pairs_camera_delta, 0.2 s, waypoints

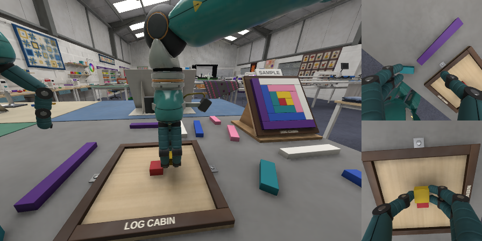R -23 79 276, 0 94 33, 10 33 -94, 24, tips 0 -21 145, 12 20 147, -12 21 147. L -272 12 178, -1 94 34, 66 -25 71, 75, tips 0 47 145, 12 -45 146, -12 -45 146. Base. Camera 216, 0 -94 -33

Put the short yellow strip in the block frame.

R: position x=+0 y=+3 z=+1 grip=-15 thumb thumb_x=+0 thumb_y=+12 thumb_z=-4 index index_x=+0 index_y=-10 index_z=-3 middle middle_x=+0 middle_y=-10 middle_z=-3 | L: position x=+0 y=+0 z=+0 grip=+1 thumb thumb_x=+0 thumb_y=+0 thumb_z=+0 index index_x=+0 index_y=+0 index_z=+0 middle middle_x=+0 middle_y=+0 middle_z=+0
